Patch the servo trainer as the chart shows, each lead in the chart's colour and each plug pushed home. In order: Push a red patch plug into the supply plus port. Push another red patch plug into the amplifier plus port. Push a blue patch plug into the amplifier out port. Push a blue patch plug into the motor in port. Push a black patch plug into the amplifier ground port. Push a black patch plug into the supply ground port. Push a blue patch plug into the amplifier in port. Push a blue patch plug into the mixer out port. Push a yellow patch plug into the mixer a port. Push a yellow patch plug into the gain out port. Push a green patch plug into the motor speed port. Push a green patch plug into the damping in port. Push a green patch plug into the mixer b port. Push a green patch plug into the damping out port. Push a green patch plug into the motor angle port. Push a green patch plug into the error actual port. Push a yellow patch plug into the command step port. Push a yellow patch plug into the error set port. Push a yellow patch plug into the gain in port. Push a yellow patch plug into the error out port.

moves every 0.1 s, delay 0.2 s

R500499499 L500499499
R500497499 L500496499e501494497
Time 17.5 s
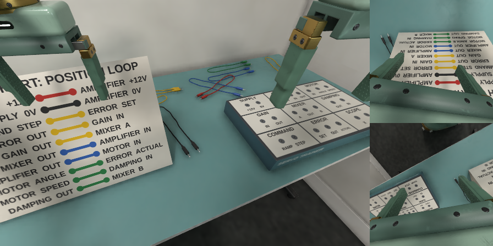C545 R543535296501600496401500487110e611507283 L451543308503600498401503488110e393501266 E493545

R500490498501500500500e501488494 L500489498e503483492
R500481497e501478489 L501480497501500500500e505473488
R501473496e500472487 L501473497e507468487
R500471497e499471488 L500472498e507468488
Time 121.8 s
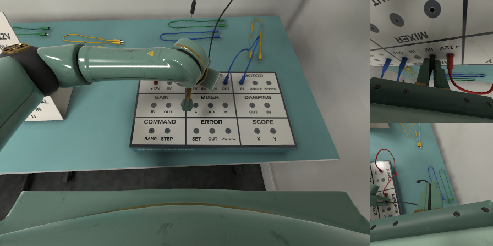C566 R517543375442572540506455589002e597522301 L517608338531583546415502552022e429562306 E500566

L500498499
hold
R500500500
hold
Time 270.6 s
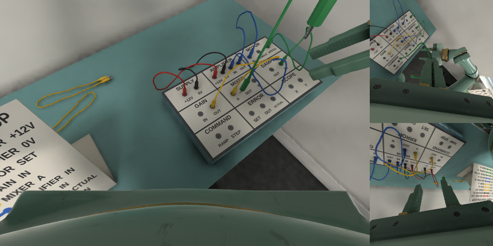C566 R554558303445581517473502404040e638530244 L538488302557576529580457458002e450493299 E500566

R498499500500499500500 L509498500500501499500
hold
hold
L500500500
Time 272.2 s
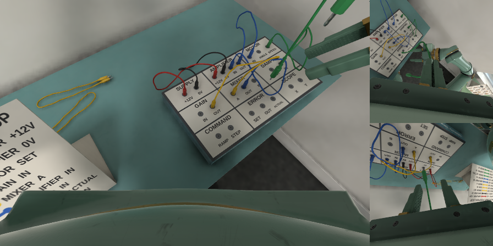C566 R553557303444581516474501404040e638530245 L542488302559576528578456456002e455494299 E500566

hold
hold
hold
hold
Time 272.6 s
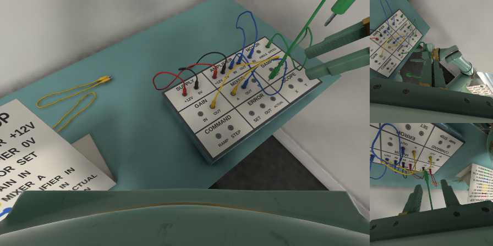C566 R553557303444581516474501403040e638530245 L542488302559576528578456456002e455494299 E500566

hold
hold
hold
hold
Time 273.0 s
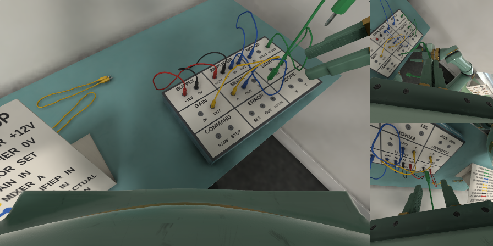C566 R553557303444581516474501403040e638530245 L542488302559576528578456456002e455494299 E500566

hold
hold
hold
hold
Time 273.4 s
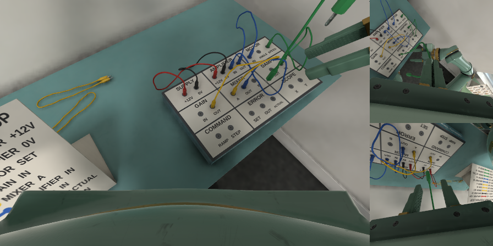C566 R553557303444581516474501403040e638530245 L542488302559576528578456456002e455494299 E500566

hold
hold
hold
hold
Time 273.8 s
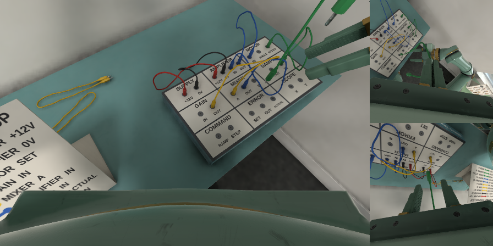C566 R553557303444581516474501403040e638530245 L542488302559576528578456456002e455494299 E500566

R497507502501496500500
R494514504501492499500
R492519506502489498500
R490521507502488497500
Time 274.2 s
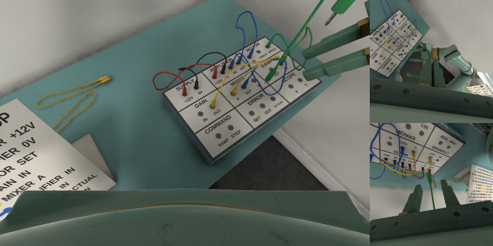C566 R552560304444582514479502402040e637530248 L542488302559576528578456456002e455494299 E500566

R487520506502488497500
R484517505502490498500
R484511503e494495517
R487505502501498500500e495495512
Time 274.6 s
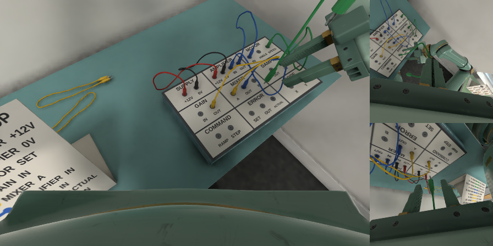C566 R547569307445583507496505400040e635530257 L542488302559576528578456456002e455494298 E500566

R493501501
R498501500500500500500
hold
R500499499 L500499499
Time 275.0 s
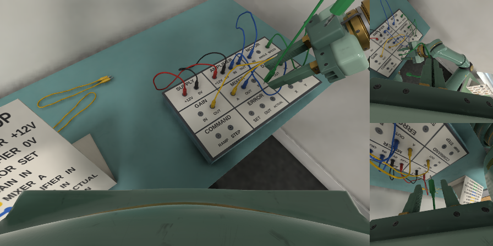C566 R544571307445583506498506400040e634529260 L542488302559576528578456456002e455494299 E500566

hold
hold
R500499500500500500460
hold
hold
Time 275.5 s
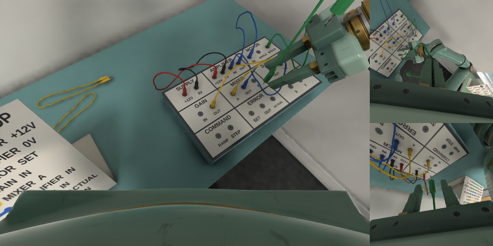C566 R544571307445583506498506400040e634529260 L542488302559576528578456456002e455494299 E500566

hold
hold
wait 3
R503499506500503500500 L504502512499497498500
R507499514499505500500 L509506526499493496500
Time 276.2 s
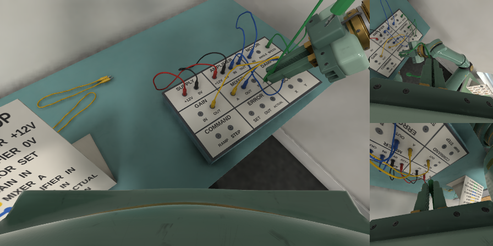C566 R544571307445583506498506400011e634529260 L542488302559576528578456456002e455494299 E500566

R511499521499508500500 L515512539498490494500
R513499525499509500500 L518516548498487493500
R513500528499510500500 L518517553498486492500
R513502529499511500500 L518517553499485491500
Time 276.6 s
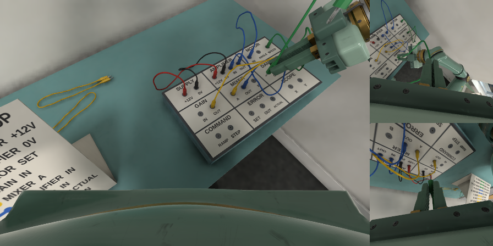C566 R548570316446583510488504401011e633529261 L548492317560573534580449468002e459500301 E500566

R513505529500512500500 L519519554500484491500
R513508528500511500500 L520522553501484491500
R513513528499511500500 L520526550501484491500
R512518526499511500500 L518531546501484490500
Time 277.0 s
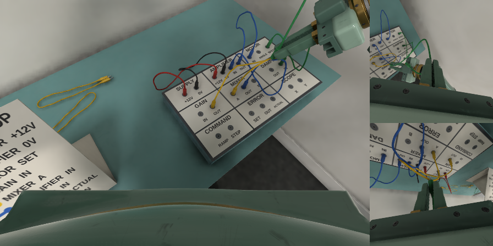C566 R553573328448584517473503404011e632530264 L556501340559566546578439486002e465508303 E500566

R509525518500509500500 L512536538502483490500
R506530508500507500500 L506540529503483490500
R502533502500504500500e500507501 L503543521504483490500
R500534499500503500500 L502544515504483491500
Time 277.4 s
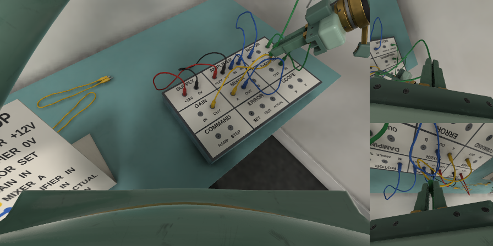C566 R557583337450584523460501408011e631533266 L562516356555557560571429503002e469519304 E500566

R500533500 L502541511504484492500
R501529500500501500500 L502534507504486493500
R501522501 L501526504504489495500
R500516501 L501518502503492496500
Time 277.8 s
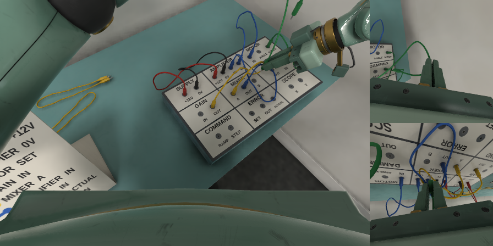C566 R557596337451584524458501409011e631536267 L563532362546547575559421514002e469531306 E500566

R500509500 L500510500501495498500
hold
hold
hold
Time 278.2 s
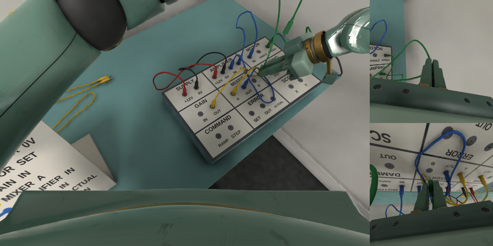C566 R557601337451584524458501409011e630538268 L563537362541544580555418516002e470535305 E500566

hold
hold
R499499500
hold
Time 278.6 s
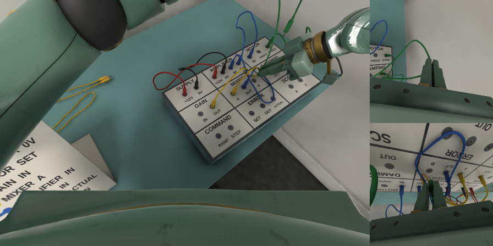C566 R557601337451584524458501409011e631538268 L563537362541544580555418516002e470534305 E500566

R499499500
hold
hold
hold
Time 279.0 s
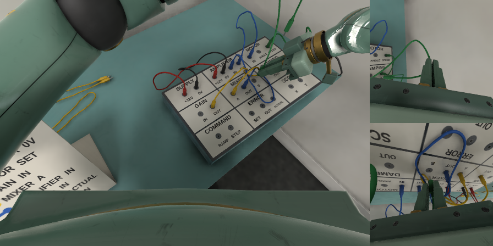C566 R557600337451584524458501409011e630538268 L563537362541544580555418516002e470534305 E500566

hold
hold
hold
hold
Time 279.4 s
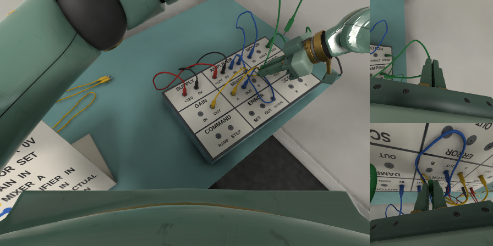C566 R557600337451584524458501409011e630538268 L563537362541544580555418516002e470534305 E500566

R498505500
R497510500
R498513499
R500512499
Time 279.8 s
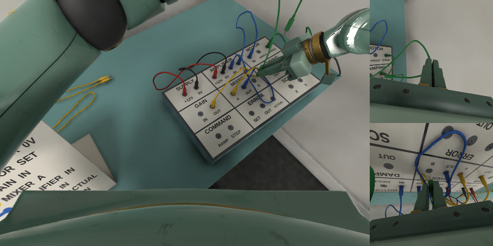C566 R556603337451584524458501409011e630539269 L563537362541544580555418517002e470534305 E500566

R501511500
R500511500
R500512499
R500511499
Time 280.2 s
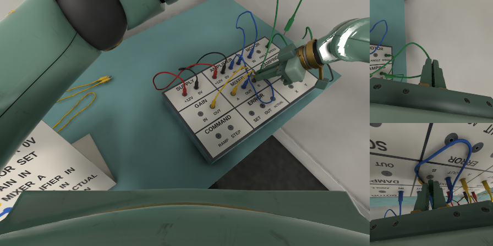C566 R557607338451583525457502410011e630540269 L563537363541544580555418516002e470535306 E500566

R500510499
hold
hold
hold
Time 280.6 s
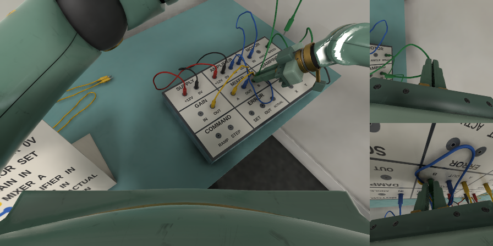C566 R557608338450583525457502410011e630541269 L563537363541544580555418516002e470535306 E500566

R500505499499500499514
R499504499499500499510
hold
hold
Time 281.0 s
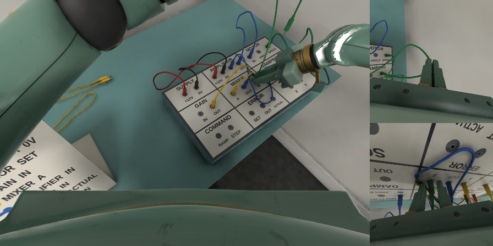C566 R556609338451583525457502410021e630541269 L563537363541544580555418517002e470535306 E500566

hold
hold
hold
R506490497
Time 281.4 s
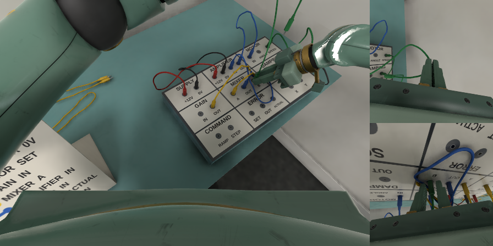C566 R556609337451584524458502409020e629541270 L563537362541544580555418516002e470534306 E500566

R512479495
R517467492500501500500
R517460491
R513455493500502500500e508485482
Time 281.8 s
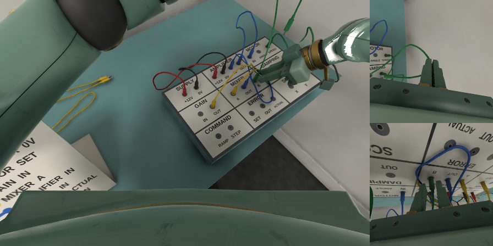C566 R561601336451584525457502410021e632538264 L563537362541544580555418516002e470534305 E500566

R508453497500503501500e504485489
R506452501500505501500
R508453504500507501500
R515456510500511501500
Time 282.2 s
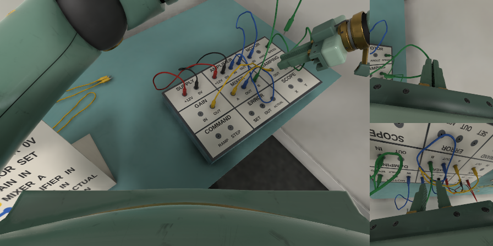C566 R565583334452583527453502412021e635533258 L563538363541544580555418516002e470535305 E500566

R522459514501513502500
R524463515501513502500
R520468515501512502500
R508480516501509501500
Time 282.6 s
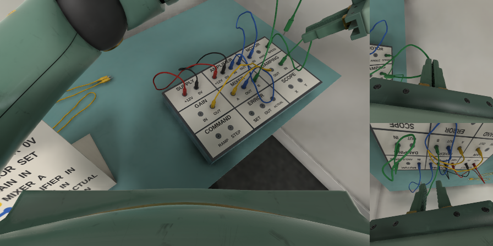C566 R573565340455582536438501421021e635530256 L563538363541544580555418516002e470535306 E500566

R497492514500505500500
R495498509
hold
R500499500501501500500
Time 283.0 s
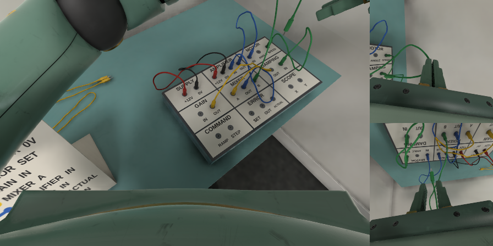C566 R574560346458582540432500427021e634528259 L563538363541544580555418517002e470535305 E500566

hold
R499500499500500500500
R499502500500500500519
R494511505499500499500
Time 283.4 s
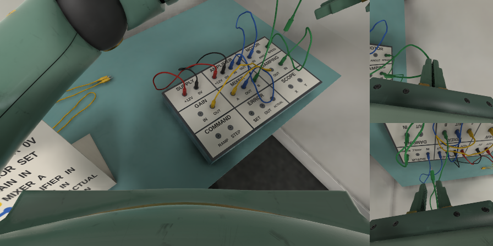C566 R574560346458581541431501428021e634528259 L563538363541544580555418516002e470535305 E500566

R488522510498500497500e493497517
R485528513497500497500
R485526513498500498500
R487518511499500499500
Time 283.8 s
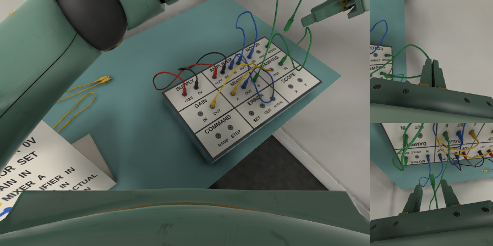C566 R570568350461584538431501427040e632528264 L563538363541544580555418517002e470534305 E500566

R489509509
R493503505
hold
hold
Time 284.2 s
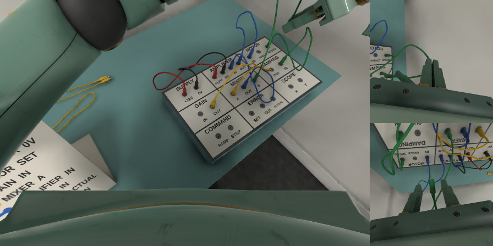C566 R566573354461584537431501427040e629528270 L563537363541544580555418517002e470534305 E500566

hold
hold
R500499499500500499460
hold
R500499499500500500500
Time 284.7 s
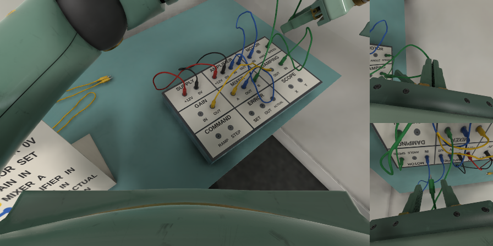C566 R566573354461584537431501427040e629528270 L563537363541544580555418516002e470534305 E500566

hold
hold
hold
R502502499501502500500 L499509500498502497500
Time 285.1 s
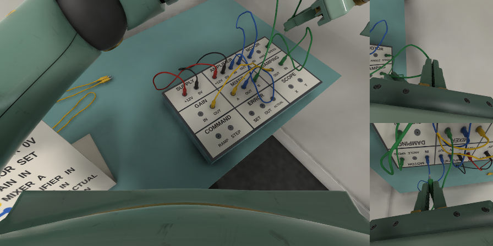C566 R566573353462584537431501427010e629528270 L563538363541544580555418517002e470534305 E500566

R506506497501505501500 L499521500494504494500
R509510496502507502500 L500532500491506492500
R511513495503508502500 L501538499489508490500
R511517496503508502500 L500543500487509490500
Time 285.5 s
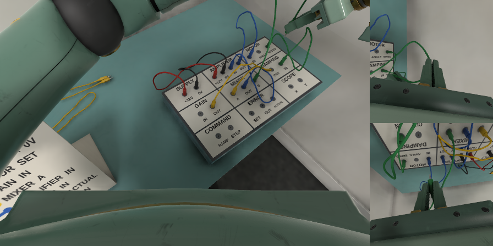C566 R569577353463583542426501433010e631530267 L563547363550547572549416521002e466540307 E500566

R510520497502508502500 L498545501486509490500
R507523498502507501500 L497547501486509490500
R505526498502505501500 L495548501486509490500
R502527498 L493546503486509491500
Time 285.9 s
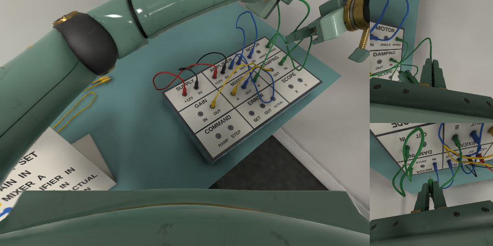C566 R573584352466581548420501441010e633533263 L563564363564551557541414531002e459552307 E500566

R501526499501502500500 L492544505486508492500
R500523499 L493537505487508493500
R500520499 L495531504488507494500
R500515500 L497521502491506496500
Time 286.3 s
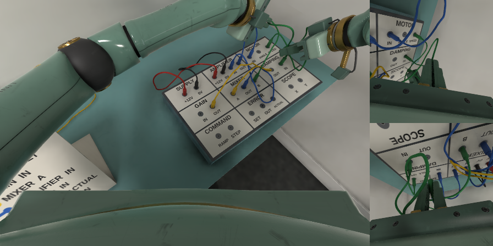C566 R573595352467580550418502443010e633537263 L560582365576553538535417544002e456560305 E500566

R500511500 L499514499494504497500
R500505499 L500506499496502498500
R500502499 L500502499
hold
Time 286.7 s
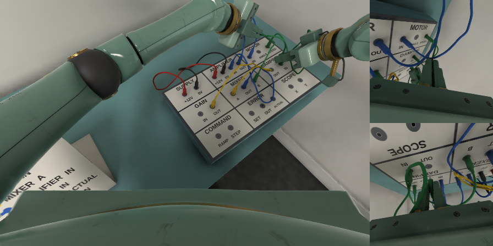C566 R573600352467580550418502443010e633538263 L559589366581552528534420550002e458563303 E500566

hold
hold
hold
hold
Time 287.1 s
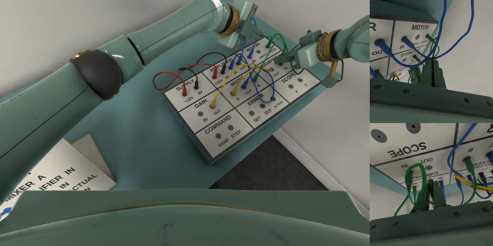C566 R573601352467580550418502443010e633538264 L559589365581552528534421550002e458563303 E500566

R499505499
R498511499
R499514499
R500514499e498501504
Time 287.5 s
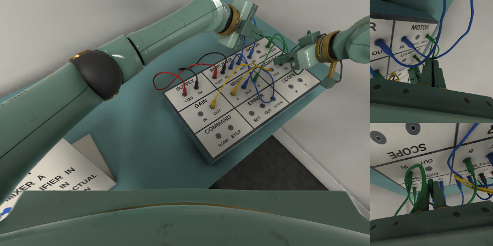C566 R573603352467580550418502443010e632539264 L559589365581552528534421550002e458563303 E500566

R500513499
R499513499
R498512500
R498512500
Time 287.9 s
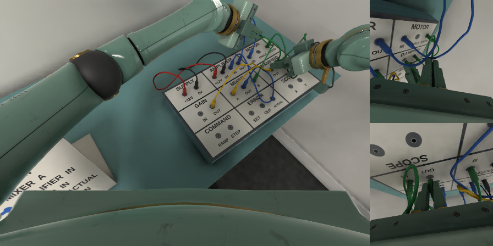C566 R573608352468580551418503443010e632540265 L559589366581552528534420550002e458563304 E500566

hold
hold
hold
R498505500499500500514 L500500501500501500520
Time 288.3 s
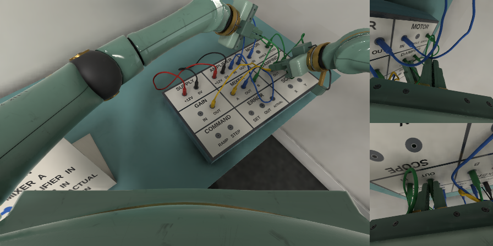C566 R573609352467579551417503444010e632540266 L559589366581552528534420550002e458563304 E500566

R499503500499500500511
R499500501
hold
hold
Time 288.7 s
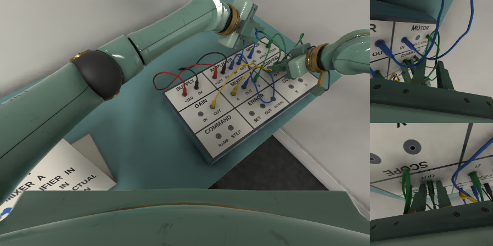C566 R573610352467580550417502444021e631540265 L559589365581552527534421550022e459563303 E500566

hold
hold
hold
hold
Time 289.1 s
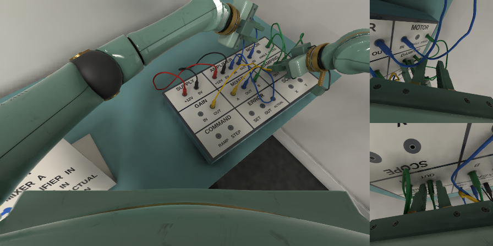C566 R573609352467580551417502444021e631540265 L559589366581552527534420550022e459563303 E500566

hold
L500500499
L500500498
hold
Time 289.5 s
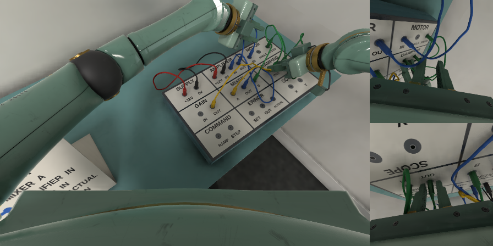C566 R573609352467580551417502444021e631540265 L559589365581552527534420550022e459563303 E500566

hold
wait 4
E504499
E524494
E553488
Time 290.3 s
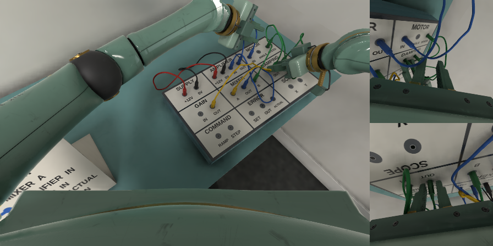C566 R573609352468580551417502444021e632540265 L560589365581552527535420550022e459563303 E500566

E581482
E592480
E580482
hold
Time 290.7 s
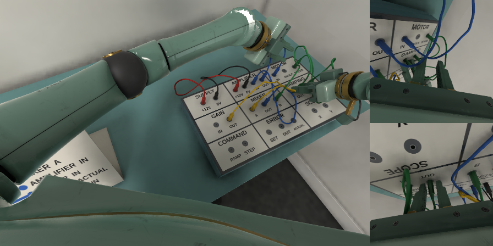C562 R605610322485580558404502472021e634541222 L597590339585552500548420536022e482564312 E518562

hold
hold
hold
hold
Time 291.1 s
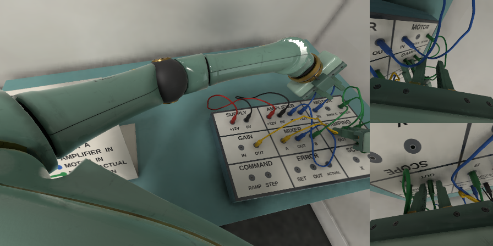C560 R615611308492580560401502485021e631542205 L609591326585552490553420530022e491565313 E526560

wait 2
R500495496 L488493501
R500491492 L476485502500499500500
R500486489 L468471504501496502500
R501484488 L469462504501493505500
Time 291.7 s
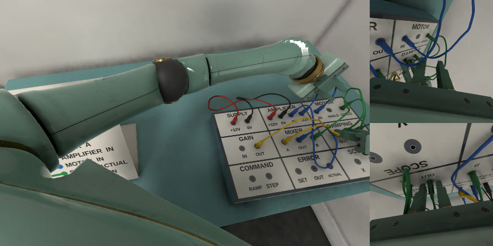C560 R616610306493580560401502485021e631541202 L606589326585552490553420530022e486565317 E526560

R502484487 L474464502500489507500
R503484487 L479473501499485509500
R502483489 L478483500499483510500
R502481491 L474490498498483510500
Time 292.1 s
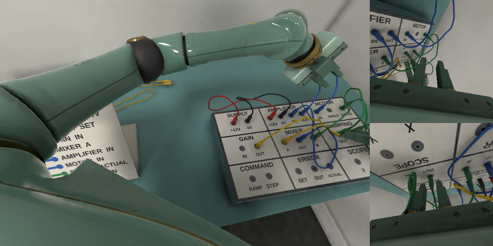C560 R617603301493580560401502485021e631539196 L594575327580560503554425538022e477557326 E526560

R501479494 L472494498497483510500
R501479495 L473495498497483510500
R500480495 L473496498497483510500
R500480495 L472497498496483510500
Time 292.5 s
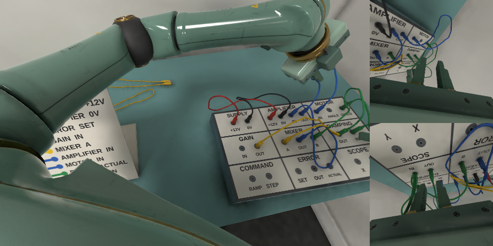C560 R617596298493580560401502485021e630537191 L584572327570569518553433552022e474550329 E526560

R500480496 L470498498495483509500e496478505
R499479497 L470498497494483509500
R500480498 L470498497494483509500
R501479498 L470498496493483508500
